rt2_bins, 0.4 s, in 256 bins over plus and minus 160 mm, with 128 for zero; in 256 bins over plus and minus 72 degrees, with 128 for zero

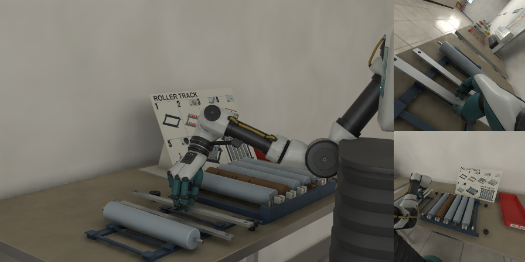R 519 -83 42, 0 0 -100, 40 91 0, 14, tips 14 32 124, 24 61 125, 5 61 125, -10 43 56, -22 42 51. Base. Camera 189 1366 532, 21 -96 -19, -97 -22 5

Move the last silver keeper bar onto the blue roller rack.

0 128 128 124 128 128 127 255 129 128 128 128 127 128 128 128 128 128 128 128 128 128 128 128 128 128
